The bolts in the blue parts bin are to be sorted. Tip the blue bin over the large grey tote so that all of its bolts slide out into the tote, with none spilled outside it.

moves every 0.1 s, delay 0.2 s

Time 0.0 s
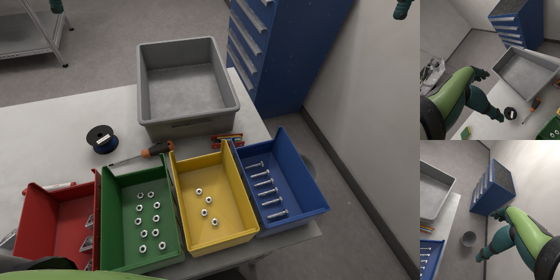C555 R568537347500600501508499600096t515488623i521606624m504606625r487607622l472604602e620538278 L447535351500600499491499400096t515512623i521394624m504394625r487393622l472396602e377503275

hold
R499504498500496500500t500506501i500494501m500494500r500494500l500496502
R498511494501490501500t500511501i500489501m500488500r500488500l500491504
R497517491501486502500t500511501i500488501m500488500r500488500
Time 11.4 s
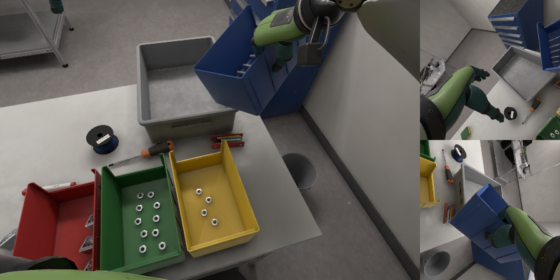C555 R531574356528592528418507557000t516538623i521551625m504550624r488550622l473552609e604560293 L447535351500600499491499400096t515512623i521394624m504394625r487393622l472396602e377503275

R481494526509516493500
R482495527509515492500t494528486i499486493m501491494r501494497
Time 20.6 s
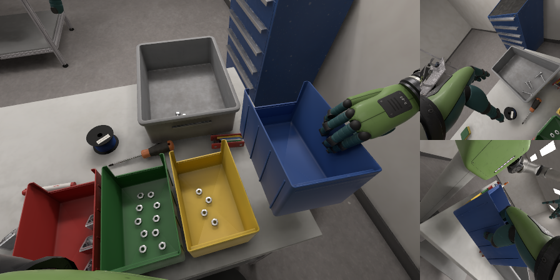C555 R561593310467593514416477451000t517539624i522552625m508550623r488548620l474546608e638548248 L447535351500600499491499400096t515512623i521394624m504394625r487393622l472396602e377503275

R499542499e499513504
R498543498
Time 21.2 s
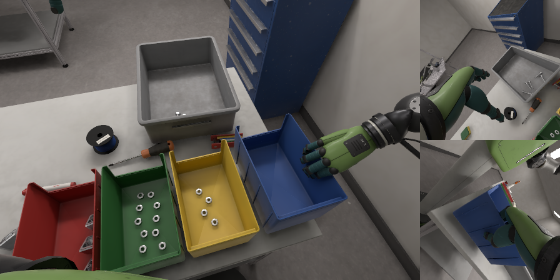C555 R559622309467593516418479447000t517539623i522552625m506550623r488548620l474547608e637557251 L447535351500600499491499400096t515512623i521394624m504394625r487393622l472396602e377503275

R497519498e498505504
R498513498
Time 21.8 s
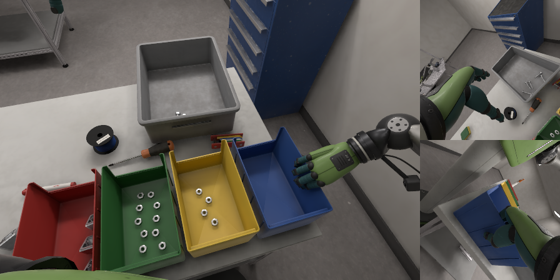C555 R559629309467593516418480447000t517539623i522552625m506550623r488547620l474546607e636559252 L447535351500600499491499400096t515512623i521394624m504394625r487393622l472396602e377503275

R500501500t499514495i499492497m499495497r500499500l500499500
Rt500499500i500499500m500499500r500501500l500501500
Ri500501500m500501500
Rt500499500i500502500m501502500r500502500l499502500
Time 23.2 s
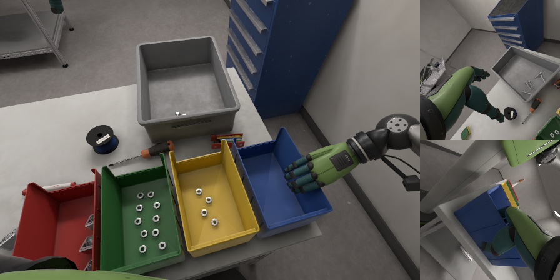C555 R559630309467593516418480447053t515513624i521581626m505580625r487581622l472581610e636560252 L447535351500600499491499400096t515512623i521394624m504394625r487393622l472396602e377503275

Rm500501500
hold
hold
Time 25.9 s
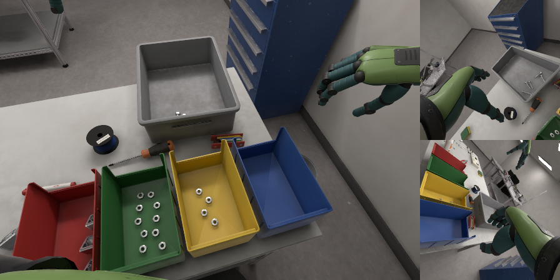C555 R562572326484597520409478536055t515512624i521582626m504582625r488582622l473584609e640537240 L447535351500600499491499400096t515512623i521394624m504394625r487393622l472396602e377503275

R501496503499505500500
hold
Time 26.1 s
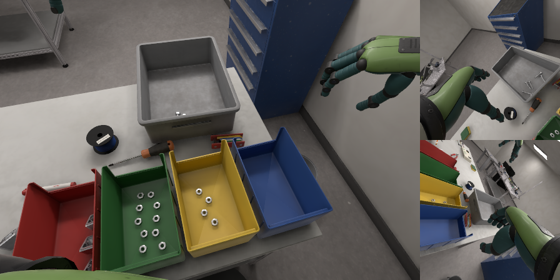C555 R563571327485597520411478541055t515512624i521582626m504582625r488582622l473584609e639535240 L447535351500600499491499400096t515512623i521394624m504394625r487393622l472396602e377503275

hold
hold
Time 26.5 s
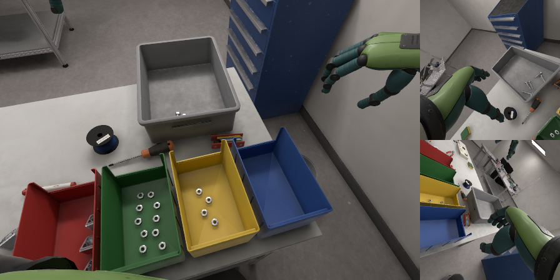C555 R563571327486597519412479542055t515512624i521582626m504582625r488582622l473584609e639534240 L447535351500600499491499400096t515512623i521394624m504394625r487393622l472396602e377503275

hold
hold
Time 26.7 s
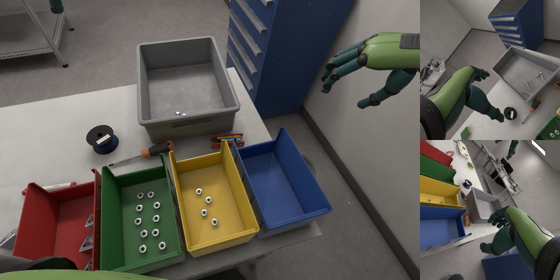C555 R563571327486597519412479542055t515512624i521582626m504582625r488582622l473584609e639534240 L447535351500600499491499400096t515512623i521394624m504394625r487393622l472396602e377503275

hold
hold
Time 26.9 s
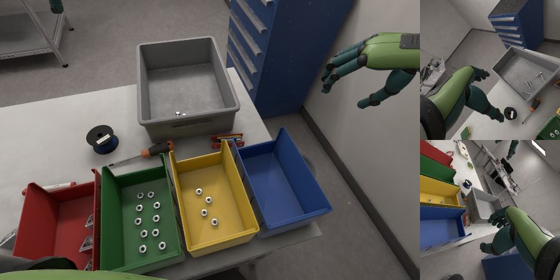C555 R563571327486597520412479542055t515512624i521582626m504582625r488582622l473584609e639534240 L447535351500600499491499400096t515512623i521394624m504394625r487393622l472396602e377503275

done
